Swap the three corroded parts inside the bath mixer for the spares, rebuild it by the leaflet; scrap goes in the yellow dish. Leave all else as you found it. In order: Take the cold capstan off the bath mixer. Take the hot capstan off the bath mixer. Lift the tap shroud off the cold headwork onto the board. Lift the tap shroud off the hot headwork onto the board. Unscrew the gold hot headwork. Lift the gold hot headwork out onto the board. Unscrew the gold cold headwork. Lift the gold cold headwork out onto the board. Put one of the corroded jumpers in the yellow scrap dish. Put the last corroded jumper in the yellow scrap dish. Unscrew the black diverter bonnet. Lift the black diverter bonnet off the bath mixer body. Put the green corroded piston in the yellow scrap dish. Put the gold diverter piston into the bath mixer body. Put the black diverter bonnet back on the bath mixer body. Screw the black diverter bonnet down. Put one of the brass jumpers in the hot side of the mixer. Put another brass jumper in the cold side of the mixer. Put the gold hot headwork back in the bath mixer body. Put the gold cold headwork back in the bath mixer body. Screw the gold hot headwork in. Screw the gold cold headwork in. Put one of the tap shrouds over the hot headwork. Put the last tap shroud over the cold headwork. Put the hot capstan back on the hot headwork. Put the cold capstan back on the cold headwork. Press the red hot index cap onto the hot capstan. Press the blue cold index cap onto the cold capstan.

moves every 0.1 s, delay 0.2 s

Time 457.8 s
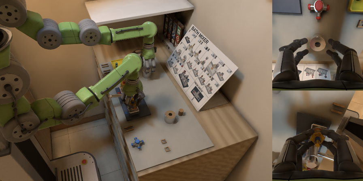C546 R497702422500600500408500461014t520485645i518515644m482516645r482485644e440649371 L517706494500600500467500594055t519536646i518465647m482465646r482535647e446630466

R499498499500557500500
R499498499500556500500
R499498499500556500500
R499498499500556500500
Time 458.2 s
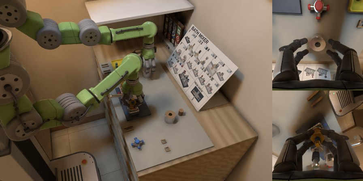C546 R497702422500600500410500543014t519485645i518515644m482516645r482485644e440653371 L517706494500600500467500594055t519536646i518465647m482465646r482535647e446630466

R499498499500557500500
R499498499500557500500
R499498499500557500500
R499498499500556500500
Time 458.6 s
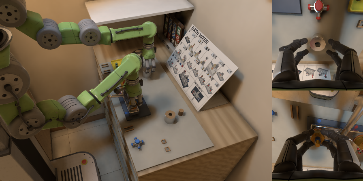C546 R497702422500600500471500596014t519485645i518515644m482516645r482485644e441656371 L517706494500600500467500594055t519536646i518465647m482465646r482535647e446630466

R499498499500554500500
R499498499500545500500
R499498499500533500500
R500498499500518500500
